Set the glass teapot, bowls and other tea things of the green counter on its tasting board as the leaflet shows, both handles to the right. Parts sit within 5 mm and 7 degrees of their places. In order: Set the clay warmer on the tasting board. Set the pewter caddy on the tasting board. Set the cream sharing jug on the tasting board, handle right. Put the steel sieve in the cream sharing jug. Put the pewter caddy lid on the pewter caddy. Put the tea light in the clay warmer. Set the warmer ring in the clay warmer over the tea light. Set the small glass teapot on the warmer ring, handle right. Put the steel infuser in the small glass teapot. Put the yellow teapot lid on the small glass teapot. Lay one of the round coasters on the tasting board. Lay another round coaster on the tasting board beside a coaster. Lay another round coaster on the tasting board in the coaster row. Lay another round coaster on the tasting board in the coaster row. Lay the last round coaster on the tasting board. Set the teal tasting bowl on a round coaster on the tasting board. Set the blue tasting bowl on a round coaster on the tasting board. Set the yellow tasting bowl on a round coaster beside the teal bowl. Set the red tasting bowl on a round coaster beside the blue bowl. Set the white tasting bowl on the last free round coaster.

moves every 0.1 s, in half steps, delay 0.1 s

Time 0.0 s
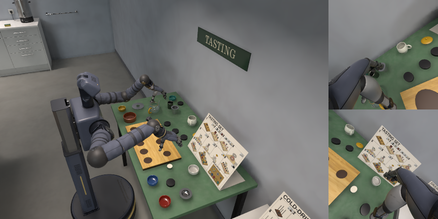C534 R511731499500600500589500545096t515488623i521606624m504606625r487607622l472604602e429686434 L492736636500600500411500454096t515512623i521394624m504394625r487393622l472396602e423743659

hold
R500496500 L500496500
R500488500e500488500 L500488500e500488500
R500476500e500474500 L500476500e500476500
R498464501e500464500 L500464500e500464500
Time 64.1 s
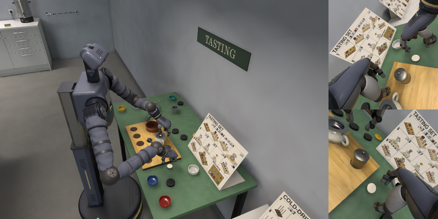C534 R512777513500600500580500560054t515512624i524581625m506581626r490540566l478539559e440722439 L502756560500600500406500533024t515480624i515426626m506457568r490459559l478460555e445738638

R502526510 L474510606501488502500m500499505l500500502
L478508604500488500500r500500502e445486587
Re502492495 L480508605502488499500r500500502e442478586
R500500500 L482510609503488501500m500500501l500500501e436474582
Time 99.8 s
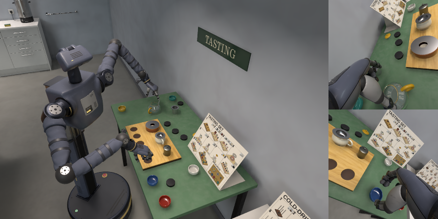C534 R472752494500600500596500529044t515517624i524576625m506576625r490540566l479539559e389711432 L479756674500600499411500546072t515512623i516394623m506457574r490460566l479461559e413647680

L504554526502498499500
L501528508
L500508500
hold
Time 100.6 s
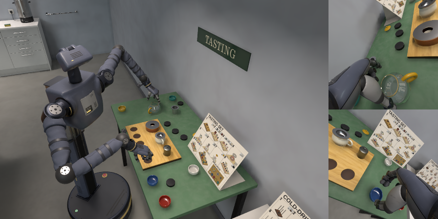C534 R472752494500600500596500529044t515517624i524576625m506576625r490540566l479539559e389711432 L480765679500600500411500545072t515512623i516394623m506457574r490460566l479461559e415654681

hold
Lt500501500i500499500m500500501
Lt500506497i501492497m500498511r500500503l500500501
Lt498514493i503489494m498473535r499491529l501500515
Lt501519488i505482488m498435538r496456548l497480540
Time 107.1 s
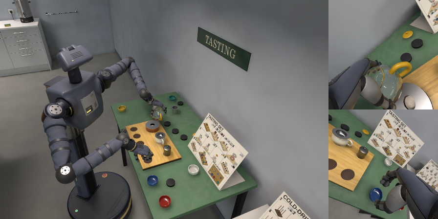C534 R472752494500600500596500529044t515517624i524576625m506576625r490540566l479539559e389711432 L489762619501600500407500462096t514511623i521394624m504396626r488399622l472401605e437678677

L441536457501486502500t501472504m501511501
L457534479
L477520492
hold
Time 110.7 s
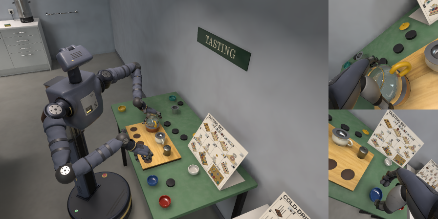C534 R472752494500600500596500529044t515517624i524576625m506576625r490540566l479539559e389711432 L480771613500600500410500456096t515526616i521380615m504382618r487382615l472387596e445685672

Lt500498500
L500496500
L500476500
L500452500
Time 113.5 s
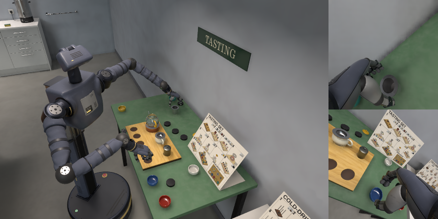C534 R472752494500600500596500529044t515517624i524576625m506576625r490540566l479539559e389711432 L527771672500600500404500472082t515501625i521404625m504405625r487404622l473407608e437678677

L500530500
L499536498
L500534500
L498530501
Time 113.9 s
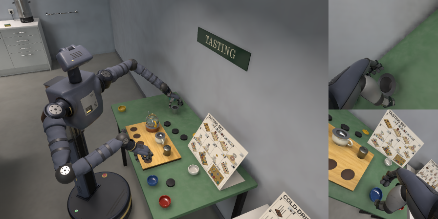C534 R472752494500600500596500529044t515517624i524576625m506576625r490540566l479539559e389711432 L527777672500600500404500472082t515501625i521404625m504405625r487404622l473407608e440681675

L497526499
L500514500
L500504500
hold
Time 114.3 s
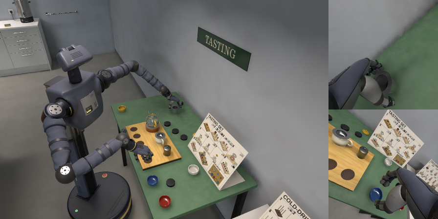C534 R472752494500600500596500529044t515517624i524576625m506576625r490540566l479539559e389711432 L527781672500600499404500472082t515501625i521404625m504405625r487404622l473407608e442682674

Lt500497500i500505500m500504500r500504500l499502501
Lt500496500i500506500m500505500r500505500
L500500500t500496500i500506500m500505500r500505500
Lt500496500m500504500r500504500
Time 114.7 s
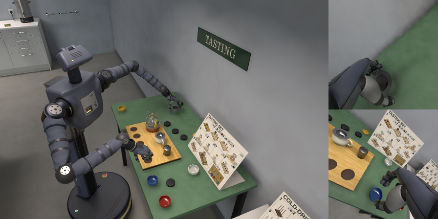C534 R472752494500600500596500529044t515517624i524576625m506576625r490540566l479539559e389711432 L527781672500600500404500472071t515497625i521411625m504410625r487409622l472409609e442682674

Li500503500m500501500
Lt500495500i500504500m500501500
Li500504500m500505500r500505500l500504501
Lt500496500
Li500503500m500501500l500503500
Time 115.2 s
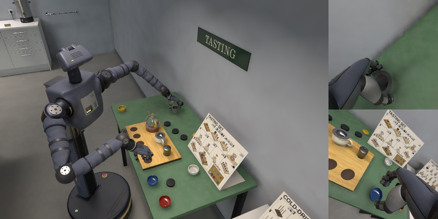C534 R472752494500600500596500529044t515517624i524576625m506576625r490540566l479539559e389711432 L527781672500600500404500472063t515492625i521415625m504414625r487413622l472412609e442682674

Li500501500m500501500
Lt500497500i500502500m500502500r500503500l500503500
Lt500498500i500502500m500503500
Lt500498500m500501500l500502500
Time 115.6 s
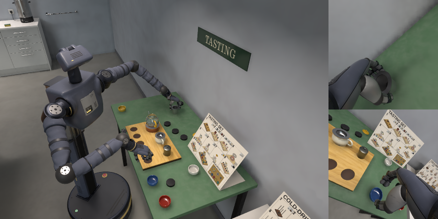C534 R472752494500600500596500529044t515517624i524576625m506576625r490540566l479539559e389711432 L527781672500600500404500472058t515490625i521417625m504416625r487417622l472415609e442682674

Lt500495500i500504500m500502500
Lt500499500i500501500m500501500r500505500l500504500
Lt500495499i500503500m500502499l500505500
L500496500
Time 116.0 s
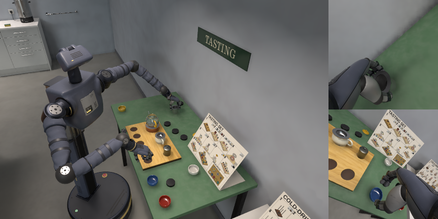C534 R472752494500600500596500529044t515517624i524576625m506576625r490540566l479539559e389711432 L527781672500600500404500472052t515486624i521420625m504418625r487421622l472420609e442682674

L500484500t500495500i500503500m500503500r500504500l500503500
L500470500t500495500i500503500r500501500l500503500
L498460501i500503500m500503500r500501500
L500458500t500494500i500503500m500503500l500502500
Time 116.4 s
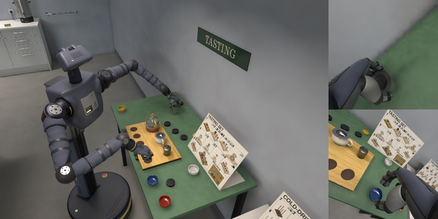C534 R472752494500600500596500529044t515517624i524576625m506576625r490540566l479539559e389711432 L527776672500600500404500472050t515486624i521422625m504419625r487422622l472423609e439680676

L499472498
hold
hold
hold
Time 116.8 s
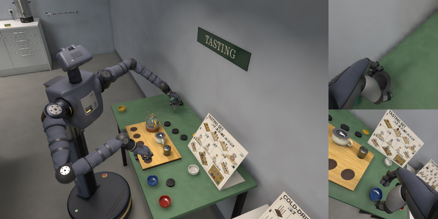C534 R472752494500600500596500529044t515517624i524576625m506576625r490540566l479539559e389711432 L527772672500600500404500472050t516485625i521422625m504419625r487422622l472424609e438679677

L499484498
L494466492500498500500
L481452475500492500500
L467450455500486500500
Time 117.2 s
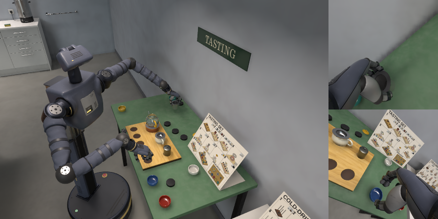C534 R472752494500600500596500529044t515517624i524576625m506576625r490540566l479539559e389711432 L525766670500600500405500469050t516485625i521422625m504419625r487422622l472424609e434677678

L453450439500480500500
L446452427500476500500
L444454421500474500500e480496508
L441456420501474502500e492502506
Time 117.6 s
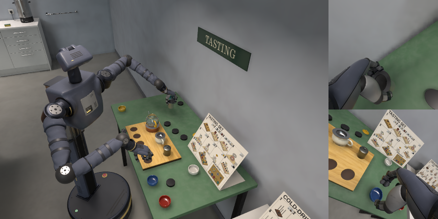C534 R472752494500600500596500529044t515517624i524576625m506576625r490540566l479539559e389711432 L514756655501600500411501454050t516485625i521423625m504419625r487422622l472424609e428673681

L441456420501474502500e499504503
L441456420499474503500
L441458420499476503500
L443458419499476503500t499495499
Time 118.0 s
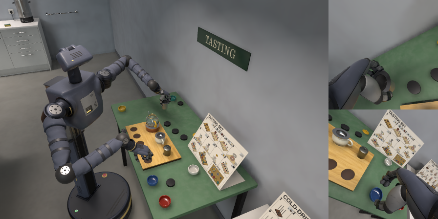C534 R472752494500600500596500529044t515517624i524576625m506576625r490540566l479539559e389711432 L502746638501600500422501438050t516485625i521423625m504419625r487422622l472424609e429674680

L443458418501474502500
L443458419501474502500
L446462425499476503500
L450474430499478503500
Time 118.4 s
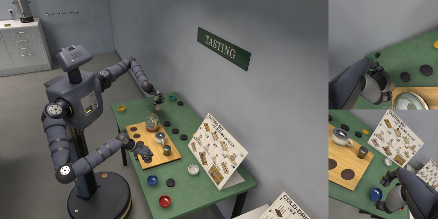C534 R472752494500600500596500529044t515517624i524576625m506576625r490540566l479539559e389711432 L488736620501600500437500423049t515485624i521423625m504420625r487422622l472424609e440677675

L456498440501482502500
L465522452501486502500
L478538468500490504500
L489538483
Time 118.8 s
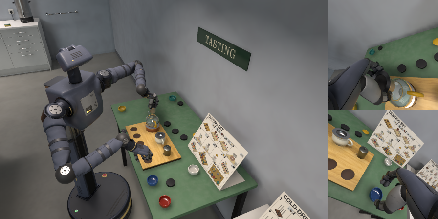C534 R472752493500600500596500529044t515517624i524576625m506576625r490540566l479539559e389711432 L482740611501600500444500417049t515485624i521423625m504420625r487422622l472424609e451682668

L496524495
L497508499500500500500
hold
hold
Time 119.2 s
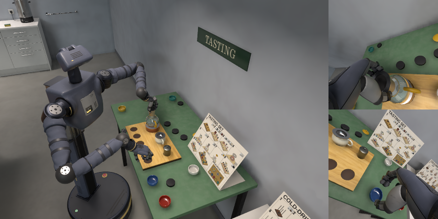C534 R472752494500600500596500529044t515517624i524576625m506576625r490540566l479539559e389711432 L481743611500600500444500417049t515485624i521423625m504420625r487422622l472424609e452683667

L502506504
L502514506
L502522506e501498497
L501526502
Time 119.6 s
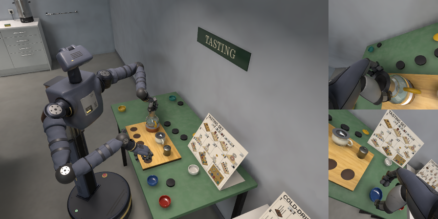C534 R472752494500600500596500529044t515517624i524576625m506576625r490540566l479539559e389711432 L482746612500600500445500417049t515485624i521423625m504420625r487422622l472424609e452683667

L500532500
L500540500
L500538500
L500532500t500496500i500501500
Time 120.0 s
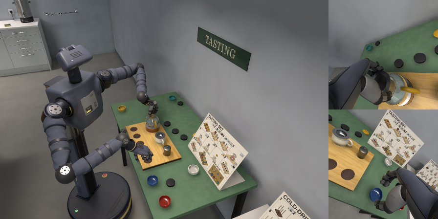C534 R472752493500600500596500529044t515517624i524576625m506576625r490540566l479539559e389711432 L482753612500600500444500417049t515485624i521423625m504420625r487422622l472424609e453685666

L500518500t500499500m500501500
Lt500501500i500499500m500499500r500499500l500499500
L500500500t500502500i500498500m500497500r500497500l500497500
Lt500502500i500497500m500497500r500497500
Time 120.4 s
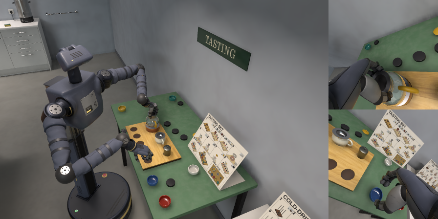C534 R472752494500600500596500529044t515517624i524576625m506576625r490540566l479539559e389711432 L482756612500600500444500417052t515487624i521422625m504419625r487421622l472423609e453686666

L499500503t500502500
Lt500503500i500497500m500498500r500497500l500497500
hold
L500500500i500497500r500497500l500497500
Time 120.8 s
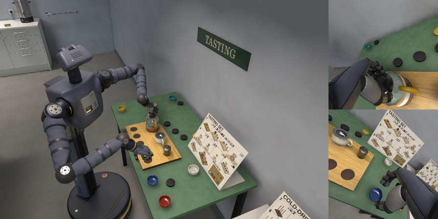C534 R472752494500600500596500529044t515517624i524576625m506576625r490540566l479539559e389711432 L482756612500600500444500417058t515490624i521418625m504416625r487417622l472419609e453686666

Lr500499500
Lt500502500i500497500m500499500r500497500l500495500
L501500502l500494500
L501502502t500503500i500497500m500497500r500496500l500493500
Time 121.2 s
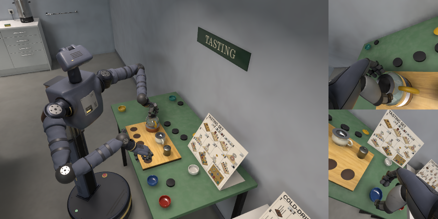C534 R472752494500600500596500529044t515517624i524576625m506576625r490540566l479539559e389711432 L482756612500600500444500417062t515491624i521415625m504415625r487414622l472413609e453686666

hold
L500502500t500502500i500498500l501499500
hold
hold
hold
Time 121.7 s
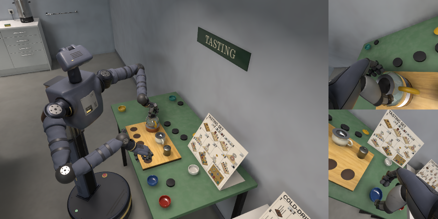C534 R472752494500600500596500529044t515517624i524576625m506576625r490540566l479539559e389711432 L482756612500600500444500417067t515494624i521413625m504412625r487412622l473410609e453686666

L500498500t500507500i500493500m500493500r501493500l500494498
L500496500
L500494500l500495498
L500492500
L502472499
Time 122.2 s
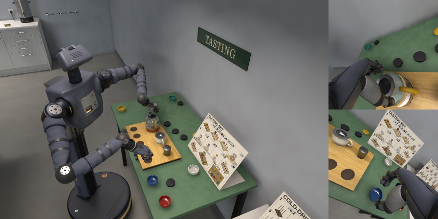C534 R472752494500600500596500529044t515517624i524576625m506576625r490540566l479539559e389711432 L482755612500600500444500417080t515500624i521406625m504406625r488405622l473405607e452685666

L506450500500502500500t500495500i500504500m500504500r500503500l500504502
L528436495500510500500t500487500i500512500m500512500r500511500l500511502
L554440489500520500500i500512500m500512500r500511500l500511502
L577472483500528500500t500488500i500511500m500512500r500511500l500512500
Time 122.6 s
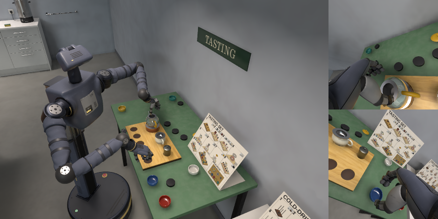C534 R471752494500600500596500529044t515517624i524576625m506576625r490540566l479539559e389711432 L490742611500600500436500423057t515489624i521418625m504417625r488416622l473417609e452682667

L592508482500532500500t500489500i500512500m500512500r500512500l500511500
L598532481500534500500t500490500i500512500m500512500r500512500l500511500e521504483
L600542481499536498500t500491500i500507500m500507500r500511500l500505500e522508480
L600544481499536498500t500498500i500506500m500506500r500506500l500504500e526510474
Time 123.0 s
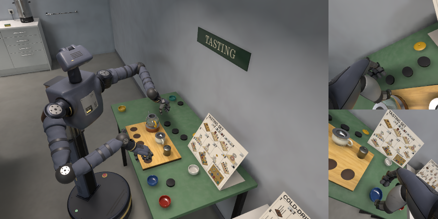C534 R472752494500600500596500529044t515517624i524576625m506576625r490540566l479539559e389711432 L509748607499600500421499439034t515478624i521430626m504429626r488428622l473428609e456683664

L599544479499536498500t500497500i500503500r500504500
L599544479499536498500t501500500i500501500m500501500
L600546481499536498500t501494499i500503499m500501499
L600546481499536498500t500497500i500501500
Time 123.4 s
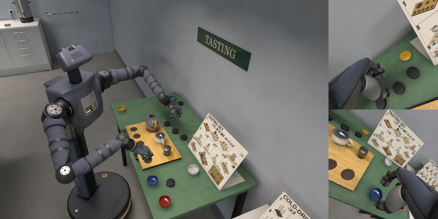C534 R472752494500600500596500529044t515517624i524576625m506576625r490540566l479539559e389711432 L530757602499600500407499462028t515476624i521433625m504432625r488432622l473430609e462686657

L600546481499536498500t500497500i500502500m500502500
L598546480499536498500t500497499i500502500e536518446
L598546480499536498500t500501500i500499500m500500501e537520437
L598546480498534496500m500499500e539528426
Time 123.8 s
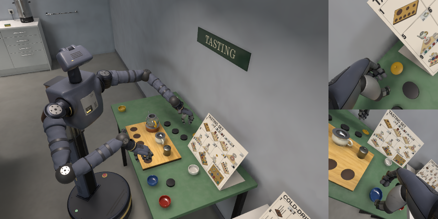C534 R472752494500600500596500529044t515517624i524576625m506576625r490540566l479539559e389711432 L552767598499600500401499488023t516472624i521435625m504434625r488432622l473430609e470691645

L590550483499532498500e535534417
L565552489501524497500e522536428
L536548494500512496500e513532447
L513532499
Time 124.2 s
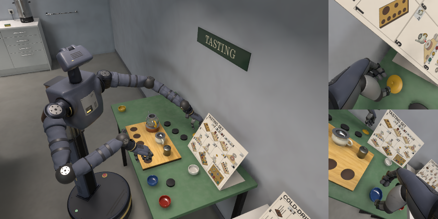C534 R472752493500600500596500529044t515517624i524576625m506576625r490540566l479539559e389711432 L566777595499600500400499506026t515474624i521433625m504433625r488432622l473430609e475698630

L502512499499502498500
L498502501
hold
hold
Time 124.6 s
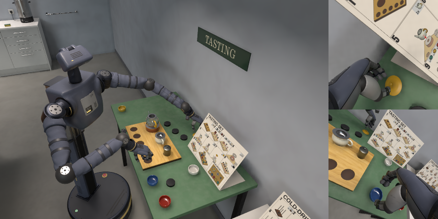C534 R472752494500600500596500529044t515517624i524576625m506576625r490540566l479539559e389711432 L567778595500600500400500507026t515474624i521433625m504433625r488432622l473430609e476698629

Lt499504501i499494501m500504498r500501499
Lt500512502i498486502m501516486r500511493l501505499
Lt500525502i496472501m502521470r501523476l505523488
Lt500528499i495472498m502518459r502526457l507532469
Lt500525497i496481497m502507466r502514455l505523458
